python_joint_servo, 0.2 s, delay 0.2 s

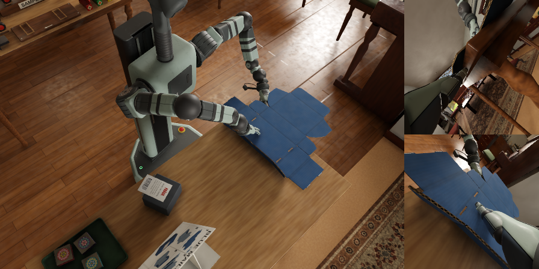R joints 124 -4 44 100 14 -13 -56, 422 80 789, -5 -19 -98, 24 95 -20, 23, tips 47 87 62, 22 116 86, 3 131 84, -14 118 86. L joints 155 92 -35 105 -34 -24 -115, 394 336 702, 48 -37 -80, -63 49 -60, 25, tips 47 -87 62, 22 -121 81, 3 -128 86, -15 -122 82. Torso joints 608. Base. Camera 770 -635 2017, -34 42 -84, 76 65 1
right.servo_j([2.163, -0.074, 0.771, 1.747, 0.250, -0.222, -0.974])
right.gripper.move(0.023)
right.move_thumb(0.047, 0.087, 0.062)
right.move_index(0.022, 0.116, 0.086)
right.move_middle(0.003, 0.131, 0.084)
right.move_ring(-0.014, 0.118, 0.086)
left.servo_j([2.700, 1.607, -0.605, 1.833, -0.587, -0.418, -2.003])
left.gripper.move(0.025)
left.move_thumb(0.047, -0.087, 0.062)
left.move_index(0.022, -0.121, 0.081)
left.move_middle(0.003, -0.128, 0.086)
left.move_ring(-0.015, -0.122, 0.082)
torso.move(0.608)
base.move(0.000, 0.000, 0.000)

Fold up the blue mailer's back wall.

right.servo_j([2.175, -0.084, 0.776, 1.736, 0.265, -0.255, -0.964])
right.gripper.move(0.019)
right.move_thumb(0.048, 0.087, 0.063)
right.move_index(0.021, 0.111, 0.091)
right.move_middle(0.004, 0.125, 0.089)
right.move_ring(-0.014, 0.116, 0.087)
left.servo_j([2.657, 1.411, -0.618, 1.892, -0.669, -0.397, -1.894])
left.move_middle(0.003, -0.129, 0.086)
left.move_ring(-0.015, -0.122, 0.081)
torso.move(0.601)
